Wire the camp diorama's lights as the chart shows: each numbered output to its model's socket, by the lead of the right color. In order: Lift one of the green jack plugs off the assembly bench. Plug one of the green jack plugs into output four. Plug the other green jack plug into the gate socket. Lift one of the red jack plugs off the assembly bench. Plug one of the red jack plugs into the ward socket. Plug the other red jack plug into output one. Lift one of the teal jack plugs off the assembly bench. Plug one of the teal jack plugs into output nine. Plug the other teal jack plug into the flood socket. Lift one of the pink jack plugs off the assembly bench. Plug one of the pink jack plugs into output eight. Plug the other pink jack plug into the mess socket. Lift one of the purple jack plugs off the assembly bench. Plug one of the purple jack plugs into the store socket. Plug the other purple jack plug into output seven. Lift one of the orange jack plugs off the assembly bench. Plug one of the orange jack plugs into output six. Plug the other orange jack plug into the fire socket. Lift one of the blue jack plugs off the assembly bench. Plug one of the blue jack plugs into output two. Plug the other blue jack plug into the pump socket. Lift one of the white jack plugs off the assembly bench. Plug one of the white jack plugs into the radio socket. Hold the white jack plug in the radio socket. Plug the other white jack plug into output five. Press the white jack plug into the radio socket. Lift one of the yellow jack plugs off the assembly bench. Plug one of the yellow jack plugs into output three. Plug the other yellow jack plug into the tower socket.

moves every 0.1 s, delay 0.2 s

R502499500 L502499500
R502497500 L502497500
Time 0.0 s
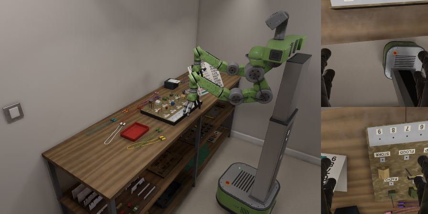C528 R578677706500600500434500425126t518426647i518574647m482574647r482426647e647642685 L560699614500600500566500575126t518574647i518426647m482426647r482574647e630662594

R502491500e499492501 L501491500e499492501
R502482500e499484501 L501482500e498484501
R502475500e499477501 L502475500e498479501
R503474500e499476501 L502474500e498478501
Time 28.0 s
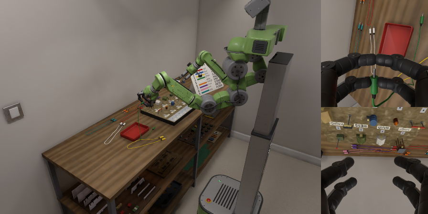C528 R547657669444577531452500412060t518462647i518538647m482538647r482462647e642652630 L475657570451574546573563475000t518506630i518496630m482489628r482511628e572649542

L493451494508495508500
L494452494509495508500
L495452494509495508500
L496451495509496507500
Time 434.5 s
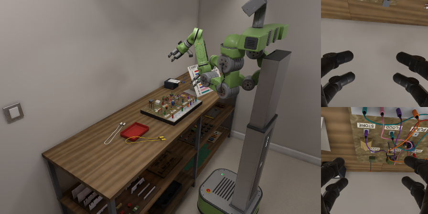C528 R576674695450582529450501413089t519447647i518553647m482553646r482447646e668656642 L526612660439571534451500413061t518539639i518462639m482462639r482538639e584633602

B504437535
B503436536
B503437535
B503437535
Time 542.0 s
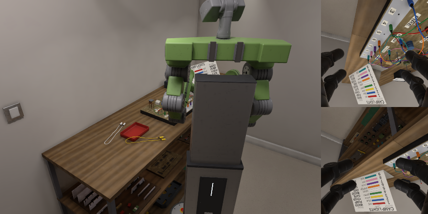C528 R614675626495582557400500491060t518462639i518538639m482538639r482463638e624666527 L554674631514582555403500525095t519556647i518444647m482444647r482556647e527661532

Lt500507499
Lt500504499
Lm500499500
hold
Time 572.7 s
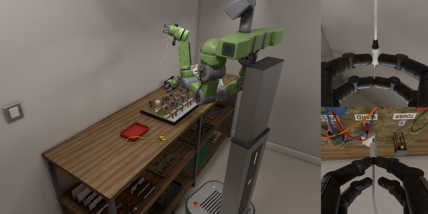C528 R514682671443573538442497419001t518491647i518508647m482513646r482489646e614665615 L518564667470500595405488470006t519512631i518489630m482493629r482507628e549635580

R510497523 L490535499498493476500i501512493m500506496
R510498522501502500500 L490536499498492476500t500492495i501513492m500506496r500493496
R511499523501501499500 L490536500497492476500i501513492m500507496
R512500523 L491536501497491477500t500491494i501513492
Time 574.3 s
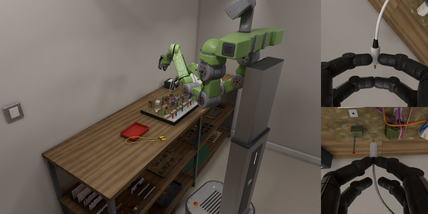C528 R531686711444572541440499420001t518491647i518508647m482513646r482488646e616662631 L503630669464562570488571431006t519511631i518489630m482494628r482506628e551640572

R508518511 L500536498495485480500i502513492
R505520507 L500535498494484481500t500491494i502513492
R502520503 L501535497494485481500i502513492e493497508
R501517500 L501535496494485481500i502513492e492497507
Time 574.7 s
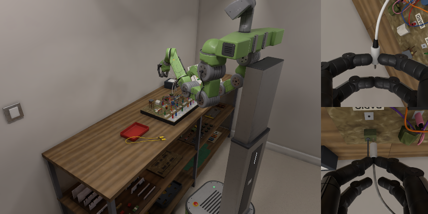C528 R535693719442570542441499419001t518491647i518508647m482513646r482488646e618664633 L503649669473578556529563427006t519511631i518489630m482494628r482506628e550639573

R501514498 L502534495494484482500i502513492e492496508
R501509498 L503530495494484482500i502513492e492494508
R501508498 L504530494494484482500i502513492
R500506499 L503526494494485483500i502513492
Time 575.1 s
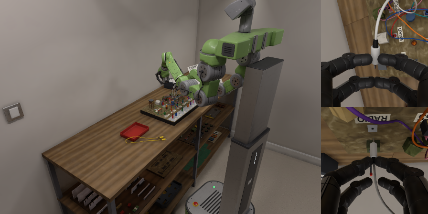C528 R536701720442570542441500419001t518491647i518508647m482513646r482488646e618665632 L503664667485589544560543433006t519511631i518489630m482494628r482506628e547637576

R500504499 L502516495496491489500i502513492
Li502513492
Lt499494496i502510495m500503498r500497498
Lt499496498i502506497m500500499r500499500
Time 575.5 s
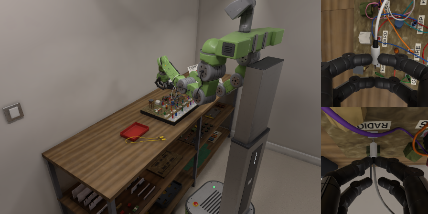C528 R536704720442570542441500419001t518491647i518508647m482513646r482488646e618665632 L505675665498594534580522445006t519511631i518489630m482494628r482506628e544635579

Li502506497
Li502506497
Li502506496
L499500499i502506496r500499499
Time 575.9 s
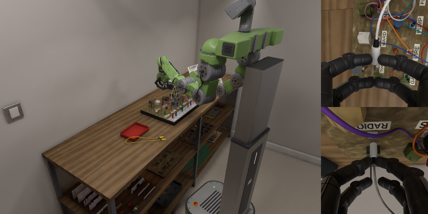C528 R536704720442570542441500419001t518491647i518508647m482513646r482488646e619665632 L505675665498594534581522445006t518511631i518489630m482493628r482506628e544635579

Li502507496
Li502507496
Li502506497m500501500
Li502506497
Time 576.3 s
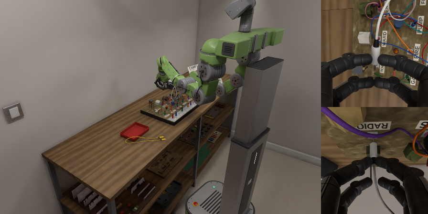C528 R536704720442570542441500419001t518491647i518508647m482513646r482488646e618665632 L505676665498594534580522445006t518511631i518489630m482493628r482506628e544635579

R499499499499500498500 Li502506497
R498500500496500494500 Li502507496
R497501500495500493500 Li502507496
R499503499 Li502507496
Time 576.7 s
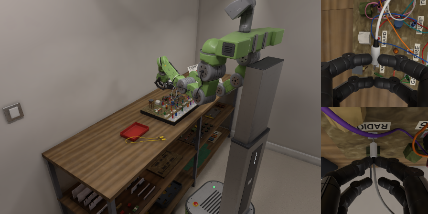C528 R536705720444572541441500419001t518491647i518508647m482513646r482488646e618665633 L505675665498594534580522445006t518511631i518489630m482493628r482506628e544635579

R500503498 Li502507496
R500501499 Li502507496
R499499500 Li502507496
R498498501 Li501507496
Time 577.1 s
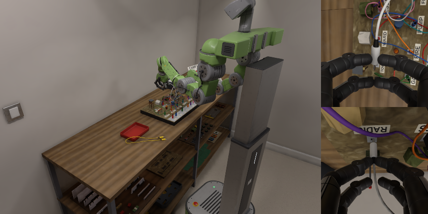C528 R535706720448576538441500419001t518491647i518508647m482513646r482488646e615663635 L504676665498594534580522445006t518511631i518489630m482493628r482506628e544635579

R497498502 Li501507496
R497499502 Li501507496
R498500501 Li501507496
Li501507496
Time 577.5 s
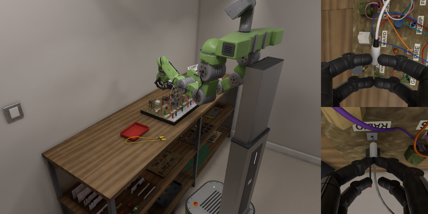C528 R534706721447576539441500419001t518491647i518508647m482513646r482488646e614662636 L505675665498594534580522445006t518511631i518489630m482493628r482506628e544635579

R501497498 Li501507496
R504495495
R505495494
R506495495
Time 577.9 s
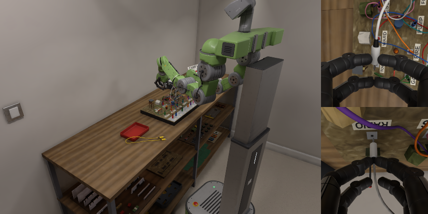C528 R534705721447576539441500419001t518491647i518508647m482513646r482488646e614662637 L505676665498594534580522445006t518511631i518489630m482493628r482506628e544635579

R504494497
hold
hold
hold
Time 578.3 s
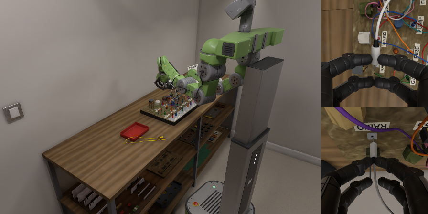C528 R536704720448576539441500419001t518491647i518508647m482513646r482488646e616662635 L505675665498594534580522445006t518511631i518489630m482493628r482506628e544635579

R500500500
R500500501499500500500
R501502500
R500503500
R499504501
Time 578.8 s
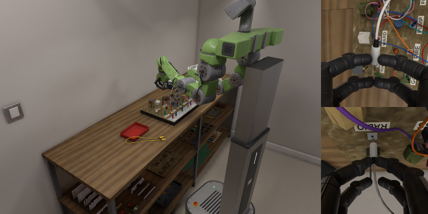C528 R535704720448576538441500419001t518491647i518508647m482513646r482488646e615662636 L505676665498594534580522445006t518511631i518489630m482493628r482506628e544635579

R497504502
R498505500
R500505499
hold
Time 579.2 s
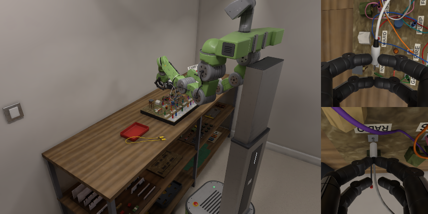C528 R535706721448576538441499419001t518491647i518508647m482513646r482488646e615662636 L505676665498594534580522445006t518511631i518489630m482493628r482506628e544635579

hold
hold
hold
R500502499
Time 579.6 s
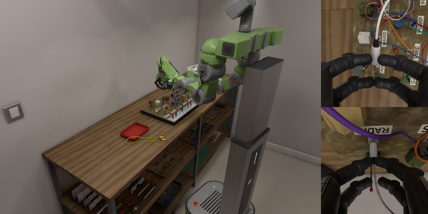C528 R535707721448576538441499419001t518491647i518508647m482513646r482488646e615662637 L505675665498594534580522445006t518511631i518489630m482493628r482506628e544635579

R500504500
R501506500
R501507499
R501508499
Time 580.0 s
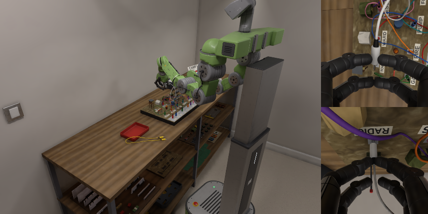C528 R534708721448576538441499419001t518491647i518508647m482513646r482488646e614662637 L505675665498594534580522445006t518511631i518489630m482493628r482506628e544635579

R501509498
R501509498
hold
Rm500503500r500497500
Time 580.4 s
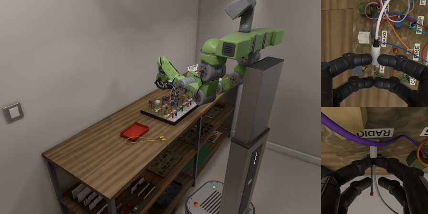C528 R534709722447576538441499419001t518491647i518508646m482513646r482488646e614662637 L505675665498594534580522445006t518511631i518489630m482493628r482506628e544635579

hold
Rt500495500i500506500m500501501r500498501
R502502498t500488500i500514500m500505501r500494501
R502500498t501481500i500522500m500510501r500489501
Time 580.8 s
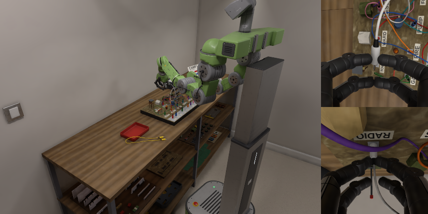C528 R534710722447576538441499419001t518491647i518508646m482514646r482487646e614662637 L505676665498594534580522445006t518511631i518489630m482493628r482506628e544635579

R501495499t501477499i500526499m500515500r500484500
R502491499t500482500i500519500m500518500r500482500
R504490496t500485500i500516500m500519500r500481500
R506487494m500515500r500485500
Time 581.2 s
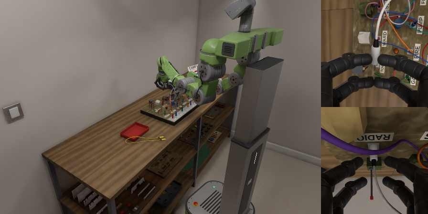C528 R535710721448576538441499419038t519472646i518527646m482523647r482477647e615662636 L504676665498594534580522445006t518511631i518489630m482493628r482506628e544635579

R508484493t500495500
R509482493
R510481492
R510478492
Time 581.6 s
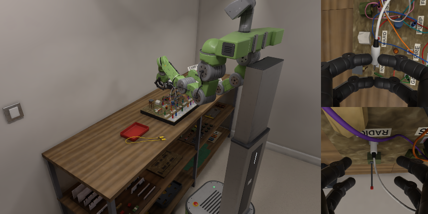C528 R537705720448576538441499419067t519458646i518542646m482541647r482459647e617663634 L505675665498594534580522445006t518511631i518489630m482493628r482506628e544635579

R509469493
R507460492e500497500
R501460487501496503500e501498499
R495466481500492507500e504500498
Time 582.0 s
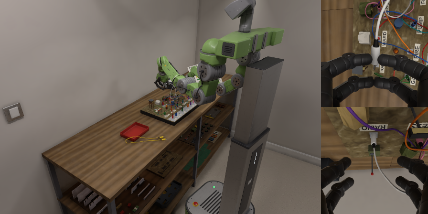C528 R541695717448576538441499420069t519457646i518542646m482543647r482457647e619663632 L505676665498594534580522445006t518511631i518489630m482493628r482506628e544635579

R491476479499486511500
R490486478497482514500
R492492479495479514500
R494495479494478513500
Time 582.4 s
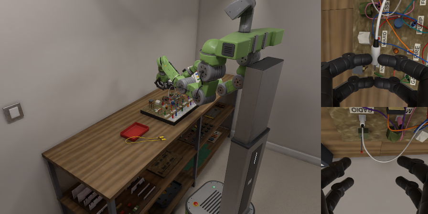C528 R540681710437571532450494413069t519457646i518542646m482543647r482457647e621663631 L505675665498594534580522445006t518511631i518489630m482493628r482506628e544635579

R496496482493477512500
R497497484493477511500
R497496484495477511500
R495495484496476512500
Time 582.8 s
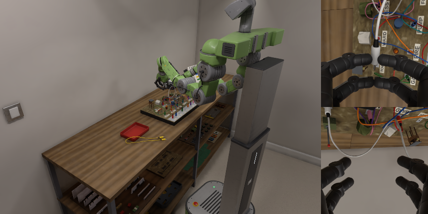C528 R536678701419559504481480404069t519457646i518542646m482543647r482457647e623663634 L505675665498594534580522445006t518511631i518489630m482493628r482506628e544635579

R491495483497477513500
R487494481498478514500
R482494477499479515500
R476494473500480515500
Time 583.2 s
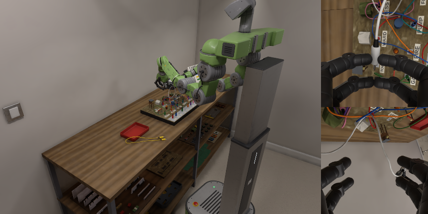C528 R534676693414544472518474405069t519457646i518542646m482543647r482457647e621660642 L505675665498594534580522445006t518511631i518489630m482493628r482506628e544635579

R468497466500482514500
R466498464500486512500
R478499476500492507500 Li499507496
R493499491 Li499507496
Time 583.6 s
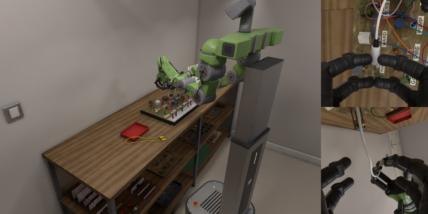C528 R524674682419525447550481416069t519457646i518542646m482543647r482457647e614655648 L505676665498594534580522445006t518511631i518489630m482493628r482506628e544635579

Li499507496
R502499499500500500500 Li499507496
Li499507496
Li499507496
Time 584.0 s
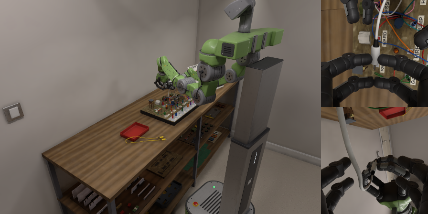C528 R518674675422520441557484419069t519457646i518542646m482543647r482457647e610654648 L504676665498594534580522445006t518511631i518489630m482493628r482506628e544635579

Lm500503501r500497501
Lm500495503r500506503
Lm500494504r500506504
Lm500494503r500506503
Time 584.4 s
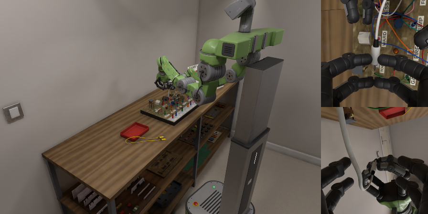C528 R518674676422520441557484420069t519457646i518542646m482543647r482457647e610654649 L505676665498594534580522445006t518511631i518489630m482493629r482506628e544635579

Lm500493503r500507503
Lm500493503r500507503
Lm500493503r500507503
Lm500493503r500507503
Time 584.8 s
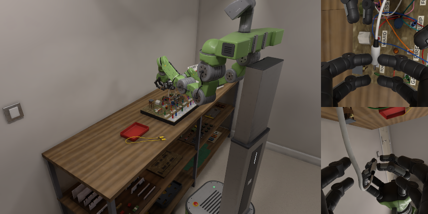C528 R518674676422520441557484420069t519457646i518542646m482543647r482457647e610654649 L505675665498594534580522445006t518511631i518489630m482487633r482513633e544635579

Lm500493503r500507503
Lm500493502r500507502
hold
hold
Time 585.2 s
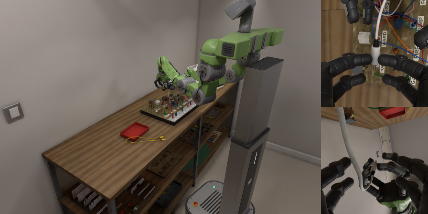C528 R518674676422520441557484420069t519457646i518542646m482543647r482457647e610654649 L505676665498594534580522445006t518511631i518489630m482478636r482521636e544635579

hold
R497496497t500506500i500494500m500494500r500506500
R493492495t500511500i500489500m500489500r500511500
R491489494t500512500i500488500m500488500r500512500
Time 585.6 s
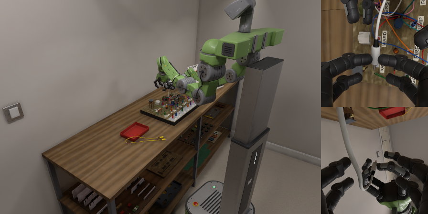C528 R518674676422520441557484420069t519457646i518542646m482543647r482457647e610654649 L505676665498594534580522445007t518512631i518489630m482474637r482526637e544635579

R491489494t500512500i500488500m500488500r500512500
R491488494t500512500i500488500m500488500r500512500
R491488494t500502500i500497500m500497500r500503500
R492489494t500505499i500492498m500491498r500509498
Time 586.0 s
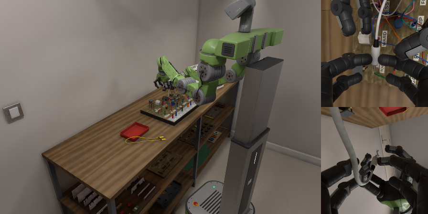C528 R514670674422520441557484420041t519472646i518529646m482530647r482470647e608653648 L505676665498594534580522445007t518512631i518489630m482474637r482526637e544635579

R493490495t500503500i500497500m500496500r500504500
R496493496t500503500i500498500m500496499r500504499
Rt500505499i500494499m500493498r500507498
Rt500499500i500501500m500501500r500499500
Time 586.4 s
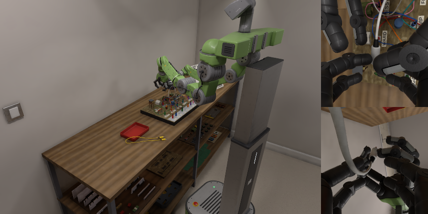C528 R510666672422520441557484420028t519478646i518522646m482522646r482478646e606652648 L505676665498594534580522445007t518512631i518489630m482474637r482526637e544635579

Rt500503499i500496499m500496499r500504499
Rt500498501i500503502m500503502r500497502
Rt500503500i500497500m500497500r500503500
R501498499t500506499i500492498m500492498r500508498
Rt500500501i500500501m500501500r500499500
Rt500497501i500503501r500497501
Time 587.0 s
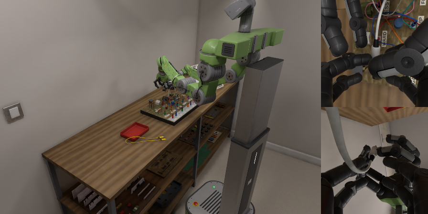C528 R510666672422520441557484420025t519479646i518521646m482520646r482480646e606652647 L505676665498594534580522445007t518512631i518489630m482474637r482526637e544635579

Rm500506502
hold
Rt500504500i500497500m500498501r500502501
Rt500506500i500495500m500495500r500504500
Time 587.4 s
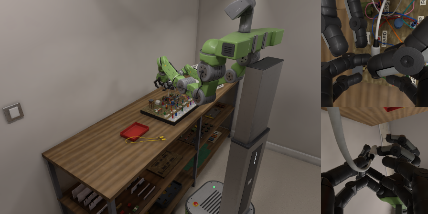C528 R510665672422520441557484420024t519479647i518520646m482520646r482480646e606652647 L505676665498594534580522445007t518512631i518489630m482474637r482526637e544635579

Rr500505500
Rt500506500i500495500m500494500r500506500
Rt500505500i500495500m500495500r500505500
Rt500505500i500495500m500495500r500505500
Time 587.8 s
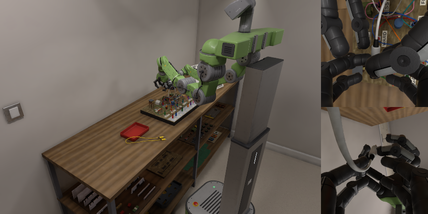C528 R510665672422520441557484420017t519484647i518517647m482517647r482483647e606652647 L505676665498594534580522445007t518512631i518489630m482474637r482526637e544635579

Rt500506500i500495500m500495500r500505500
Rt500501500i500495500m500495500r500505500
Ri500495500m500495500r500505500
Ri500495500m500494500r500505500
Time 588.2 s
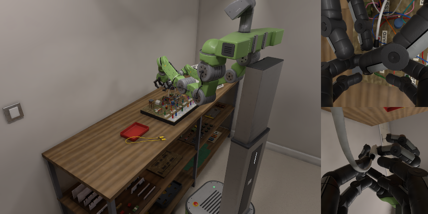C528 R510665672422520441557484420006t519489647i518512647m482512647r482489647e606652647 L505676665498594534580522445007t518512631i518489630m482474637r482526637e544635579

Rt500503499i500499499m500498499r500502499
Rt500507497i500495497m500495497r500506497
Rr500505497
Rm500495498
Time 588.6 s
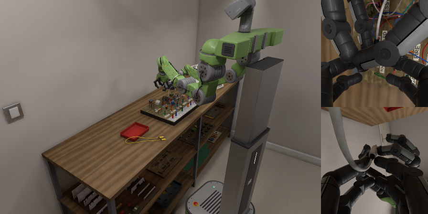C528 R510665672422520441557484420002t519489647i518507647m482507647r482493647e606652647 L505676665498594534580522445007t518512631i518489630m482474637r482526637e544635579

Rt500504499
hold
hold
Lt500498499i500503498m500496501r500504501
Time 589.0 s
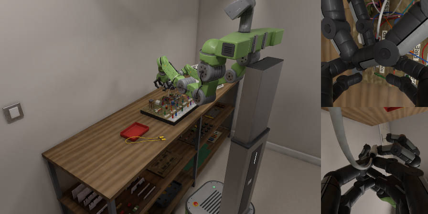C528 R510665672422520441557484420000t518492646i518506645m482506646r482494646e606652647 L505676665498594534580522445006t518512631i518489630m482474637r482526637e544635579

Rr500505498 L500498498t500499500i500501500m500499500r500499500
Ri500496499 Lt500501500i500499500m500500501r500500501
Lt500502500i500498500m500500503r500500503
Lt500503500i500497500m500499505r500502505
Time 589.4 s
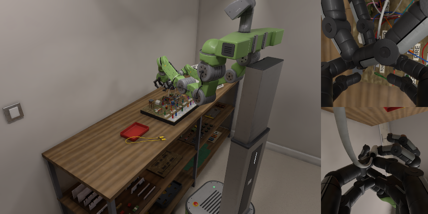C528 R510665672422520441557484420000t518493646i518506645m482506646r482494646e606652647 L504675665498594534580522445007t518512632i518489630m482472638r482527638e544635578

Rm500494498r500506498 Lt500505500i500495500m500496506r500504506
Rt500505498i500494497m500493497r500507497 Lt500516500i500484500m500486507r500514507
Ri500492496m500492496r500508496 Lt500520505i500476508m500479505r500521505
Rt500507497i500491496m500490495r500510495 Lt500520511i500474515m500476502r500525502
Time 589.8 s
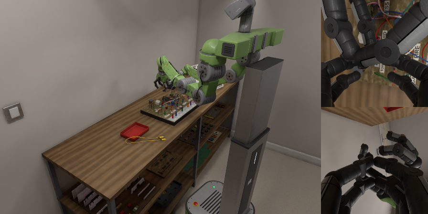C528 R510665672422520441557484420000t518493646i518506646m482506646r482494646e606652647 L504675665498594534580522445015t518517632i518486630m482469644r482530643e544635578

Rt500507497i500490496m500489495r500511495 Lt501521514i500476515m500476500r500524500
Rt500508496i500489495m500488494r500512494 Lt501521509i500480508m500478499r500523499
Lt501517504i500484503m500482499r500518499
Lt500511500m500490499r500510499
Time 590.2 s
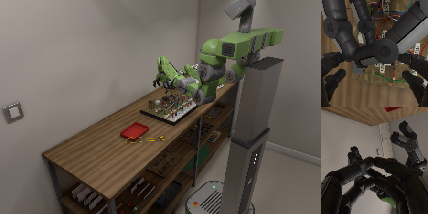C528 R510665672422520441557484420000t518494646i518505645m482506646r482494646e606652647 L504675665498594534580522445072t518543645i518455645m482441648r482558647e544635578

Rr500512495 Lt500505500m500498500r500502500
Lm500502500r500498500
Lm500504500r500496500
Lm500504500r500496500
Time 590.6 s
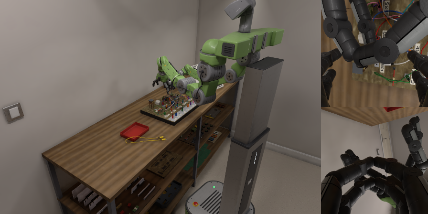C528 R510665672422520441557484420000t518494646i518505645m482506646r482494646e606652647 L504675665498594534580522445099t519558646i518443647m482428647r482571647e544635578

Lm500504500r500496500
Lm500504500r500496500
Lm500505500r500496500
Lm500505500r500496500
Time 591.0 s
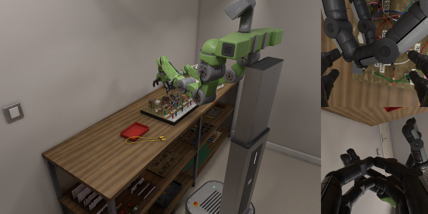C528 R510665672422520441557484420000t518494646i518505645m482506646r482494646e606652647 L504675665498594534580522445099t519558647i518442647m482434647r482566647e544635578

Lm500504500r500496500
Lm500504500r500495500
hold
Lr500498500
